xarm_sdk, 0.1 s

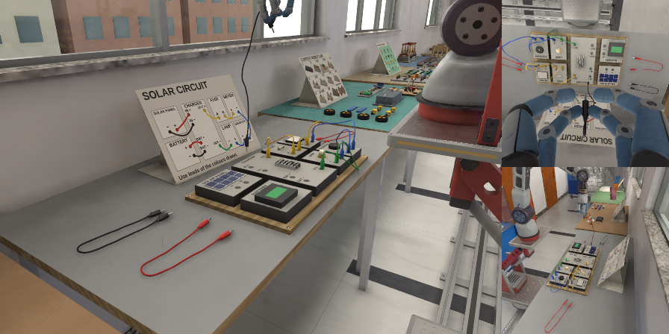R 625 69 458, -1 0 -100, -6 100 0, 22, tips 18 -20 130, 18 18 128, -18 11 145, -18 -12 146. Base. Camera 132 953 451, 50 -78 -37, -84 -54 -1
arm.set_servo_cartesian([625.3, 69.3, 457.8, -179.9, -0.9, -176.4])
arm.set_gripper_position(149)
arm.move_thumb(18.4, -19.8, 130.5)
arm.move_index(18.4, 18.3, 128.1)
arm.move_middle(-18.4, 11.1, 145.0)
arm.move_ring(-18.4, -12.0, 145.7)
base.move(0.0, 0.0, 0.0)

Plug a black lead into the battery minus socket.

arm.set_servo_cartesian([625.3, 69.3, 457.9, -179.9, -0.8, -176.4])
arm.move_thumb(18.4, -20.5, 130.3)
arm.move_index(18.4, 17.4, 127.9)
arm.move_middle(-17.4, 3.5, 141.8)
arm.move_ring(-21.4, -2.2, 141.8)
